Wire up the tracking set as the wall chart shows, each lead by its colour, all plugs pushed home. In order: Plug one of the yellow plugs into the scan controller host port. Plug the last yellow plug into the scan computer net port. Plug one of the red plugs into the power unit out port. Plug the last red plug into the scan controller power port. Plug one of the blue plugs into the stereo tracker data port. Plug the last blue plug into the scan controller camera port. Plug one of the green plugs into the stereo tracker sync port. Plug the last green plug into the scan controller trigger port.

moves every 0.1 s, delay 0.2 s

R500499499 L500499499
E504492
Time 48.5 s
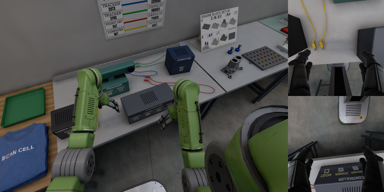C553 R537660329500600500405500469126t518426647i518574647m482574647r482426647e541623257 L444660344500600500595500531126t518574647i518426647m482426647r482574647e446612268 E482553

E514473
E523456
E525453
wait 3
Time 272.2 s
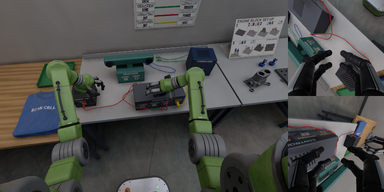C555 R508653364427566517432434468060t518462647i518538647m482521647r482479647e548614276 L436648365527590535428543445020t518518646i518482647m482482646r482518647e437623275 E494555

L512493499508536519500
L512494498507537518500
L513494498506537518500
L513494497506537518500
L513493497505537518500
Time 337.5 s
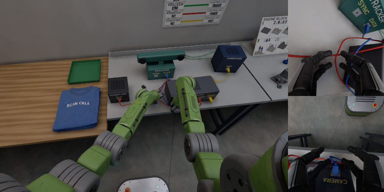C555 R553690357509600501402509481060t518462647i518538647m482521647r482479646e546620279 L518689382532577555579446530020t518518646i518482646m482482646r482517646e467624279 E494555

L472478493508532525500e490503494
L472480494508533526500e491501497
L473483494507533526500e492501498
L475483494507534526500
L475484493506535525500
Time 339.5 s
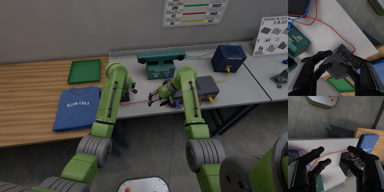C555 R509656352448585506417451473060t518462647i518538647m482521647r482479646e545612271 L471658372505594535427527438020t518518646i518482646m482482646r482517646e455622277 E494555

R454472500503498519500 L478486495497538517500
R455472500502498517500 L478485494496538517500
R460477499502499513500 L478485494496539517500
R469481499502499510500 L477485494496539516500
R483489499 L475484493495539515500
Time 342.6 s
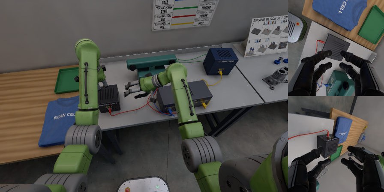C555 R482639353423563507439428467060t518462647i518538647m482521647r482479646e542611273 L440637365489597520445477581020t518518646i518482646m482482646r482517646e448615285 E494555

B551473475
B553472474
B555471473
B557470472
B559469471
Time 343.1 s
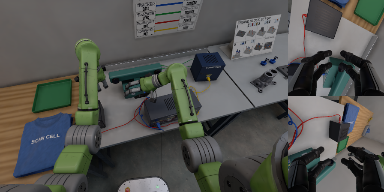C555 R482639352423563507439428467060t518462647i518538647m482521647r482479646e542611272 L440638364489597520445477581020t518518646i518482646m482482646r482517646e448615285 E494555

B559469471
B559469471
B559469471
B558469472
B557470472
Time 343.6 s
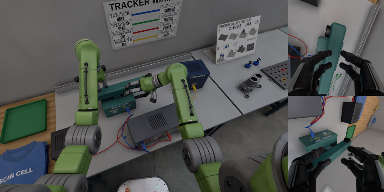C555 R482639352423563507439428467060t518462647i518538647m482521647r482479646e542611272 L440638364489597520445477581020t518518646i518482646m482482646r482517646e448615284 E494555

B555472473
B552473474
B550474476
B547475477
B543478479
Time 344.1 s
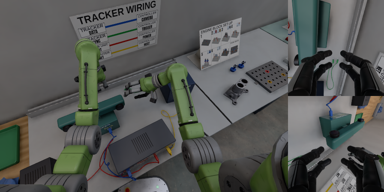C555 R482639352423563507439428467060t518462647i518538647m482521647r482479646e542611271 L440638364489597520445477581020t518518646i518482646m482482646r482517646e448615284 E494555

B539480481
B535482483
B530484485
B525487488
B520490490
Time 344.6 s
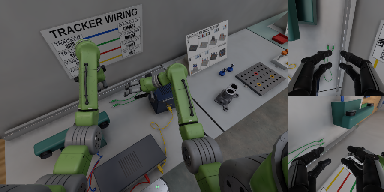C555 R482639352422563507439428467060t518462647i518538647m482521647r482479646e542611271 L440638364489597520446477581020t518518646i518482646m482482646r482517646e447615283 E494555

B515493493
B509496495
hold
hold
hold
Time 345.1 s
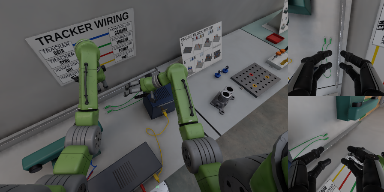C555 R482639352422563507439428467060t518462647i518538647m482521647r482479646e542611270 L440638364489597520446477581020t518518646i518482646m482482646r482517646e447615283 E494555

L498515495498499500500
L497534493496499499500e498511494
L496549491493498499500e497514491
L495555489491497499500
L495558487490497499500
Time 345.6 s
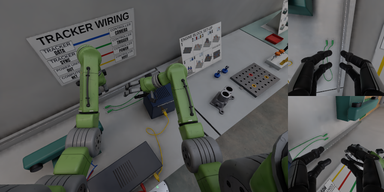C555 R482639352423563507439428467060t518462647i518538647m482521647r482479646e542611272 L439649362489598514444482581020t518518646i518482646m482482646r482517646e447618282 E494555

L494558486490497498500
L495557486491497498500
L495557487492497499500
L497549491495498500500
L498539495498499500500
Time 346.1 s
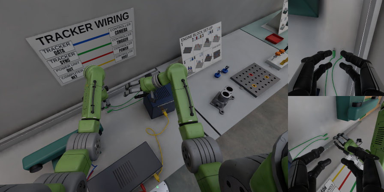C555 R482639352423563507439428467060t518462647i518538647m482521647r482479646e542611272 L437679355492600496439498579020t518518646i518482646m482482646r482517646e446624281 E494555

L500522498
L500507498
hold
L500498498500500500500
hold
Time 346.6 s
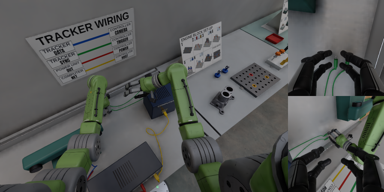C555 R482639352423563507439428467060t518462647i518538647m482521647r482479646e542611272 L436690354492599494439500579020t518518646i518482646m482482646r482517646e445626280 E494555

hold
hold
hold
L501499500
L501499500
L501499500
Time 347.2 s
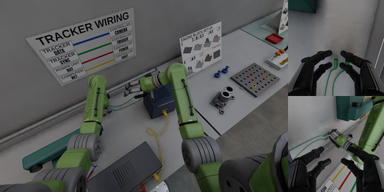C555 R482639352423563507439428467060t518462647i518538647m482521647r482479646e542611272 L436690354492599493439500579020t518518646i518482646m482482646r482517646e445626281 E494555

hold
hold
hold
L500506500500501500500
L500513500500502500500
L500515499
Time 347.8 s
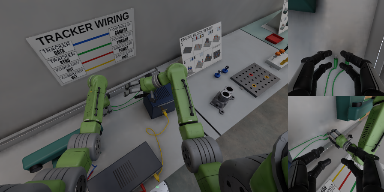C555 R482639352423563507439428467060t518462647i518538647m482521647r482479646e542611272 L436691355492599494439500579020t518518646i518482646m482482646r482517646e445626281 E494555

L500511500
L500508499
L500506499
hold
hold
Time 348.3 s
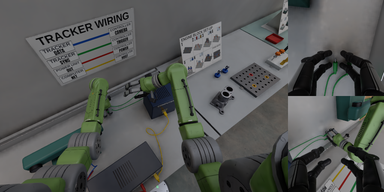C555 R482639352423563507439428467060t518462647i518538647m482521647r482479646e542611272 L436697355492599493440500580020t518518646i518482646m482482646r482517646e445626282 E494555

Lr500502501
Lm500500501r500503501
Lm500509501r500492501
Lm500517493r500483493
hold
Lm500508495r500490495
Lr500491496
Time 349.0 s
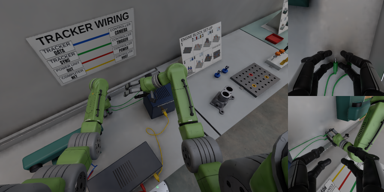C555 R482639352423563507439428467060t518462647i518538647m482521647r482479646e542611272 L436697355492599494440500580020t518518646i518482646m482488646r482512646e445626282 E494555

Lr500492497
hold
hold
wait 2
R490513495 L500497499
R480527490 L500493499
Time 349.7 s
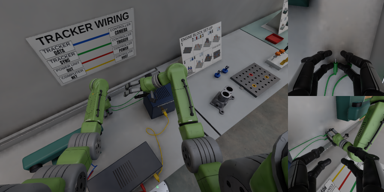C555 R482639352423563507439428467060t518462647i518538647m482521647r482479646e542611272 L436697355492599494440500580020t518518646i518482646m482488645r482511645e445626282 E494555

R471539486 L501488499501497500500
R467543485 L502485499502493499500
R464546484 L503485500503481496500
R465546484 L502488500505468493500
R470540486 L501491499505461492500
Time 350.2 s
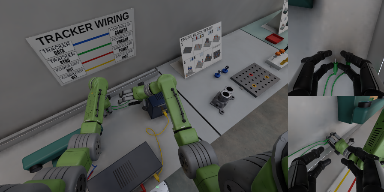C555 R469655347423563507439428467060t518462647i518538647m482521647r482479646e539618268 L437692355493600495434499575020t518518646i518482646m482488645r482512645e445626280 E494555

R476532489 L500491499504459491500
R486517493 L501491500503458490500
L501492499501458489500
L502493499500459489500
R501499499 L502493499499459488500
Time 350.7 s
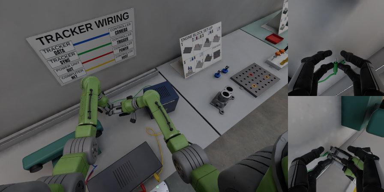C555 R457671342423563507439428467060t518462647i518538647m482521647r482479646e537622267 L438688355509600503402509516020t518518646i518482646m482488645r482512645e442626276 E494555

L502493500497459487500
L502493499496459486500e494501495
L502493500495460486500e494502495
L502494499493461485500e495502494
L501494499492461484500
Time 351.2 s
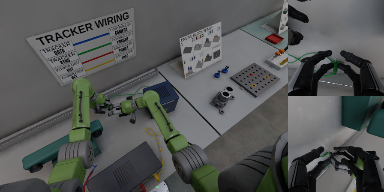C555 R457671342423563507439428467060t518462647i518538647m482521647r482479646e537622267 L439684356526596512420528446020t518518646i518482646m482488645r482512645e439627272 E494555

L502495499491461483500
L502494500489462483500
L502493499488463482500
L502493500487464481500
L502494499486465481500
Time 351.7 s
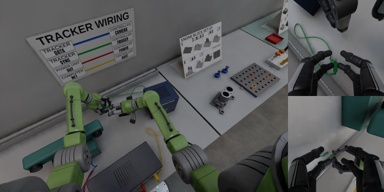C555 R457671342423563507439428467060t518462647i518538647m482521647r482479646e537622267 L440681356541589520482529406020t518518646i518482646m482488645r482512645e437626270 E494555

L502494500484465480500
L503493500483466480500
L503494499482467479500
L503494499482468479500
L502493500481469478500
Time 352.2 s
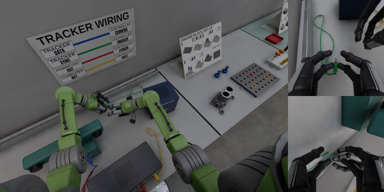C555 R458671342423563507439428467060t518462647i518538647m482521647r482479646e537622267 L442678357556578527547498412020t518518646i518482646m482488645r482512645e435625267 E494555

L503493500479471477500
L503492500478472477500
L504492500478473477500
L504493500480478480500
L503493500484483484500
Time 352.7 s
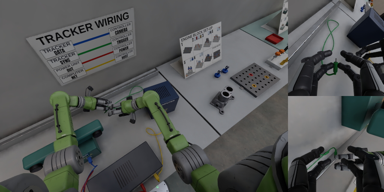C555 R458671342423563507439428467060t518462647i518538647m482521647r482479646e537622267 L443674357568565534573447456020t518518646i518482646m482488645r482512645e433622266 E494555

L502495499491491491500
hold
L501500499500500499500
L501499499500500500500
L501499499
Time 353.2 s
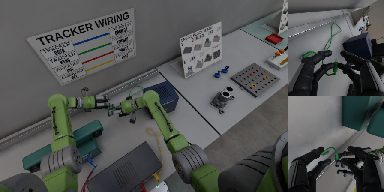C555 R458671342423563507439428467060t518462647i518538647m482521647r482479646e537622267 L444672358573558537567428482020t518518646i518482646m482488645r482512645e432621267 E494555

hold
hold
hold
R501499500
hold
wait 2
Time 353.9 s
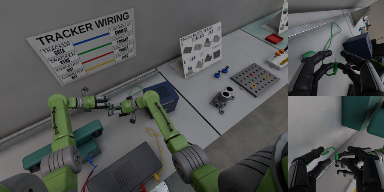C555 R458671343423563507439428467060t518462647i518538647m482521647r482479646e537622268 L444672358573558537567428482020t518518646i518482646m482488645r482512645e432621267 E494555

R493505500499499500500
R485511500
R482513501
R484512501
R487509500
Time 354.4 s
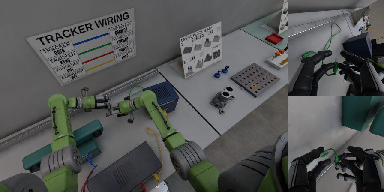C555 R453675343422563506439428467060t518462647i518538647m482521647r482479646e534622271 L444672358573558537567428482020t518518646i518482646m482488645r482512645e432621267 E494555

R491508499500500499500
R495504499
hold
hold
hold
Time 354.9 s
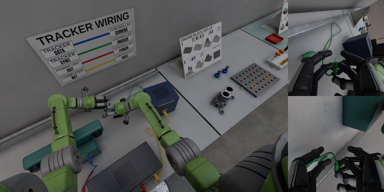C555 R448678343423564506438428467060t518462647i518538647m482521647r482479646e532623273 L444672358573558537567428482020t518518646i518482646m482488645r482512645e433621266 E494555

Rm500485496r500513498
Rm500483494r500516495
Rm500483494r500516495
Rm500487495r500515494
Rm500485494r500516493
Rm500485493r500516492
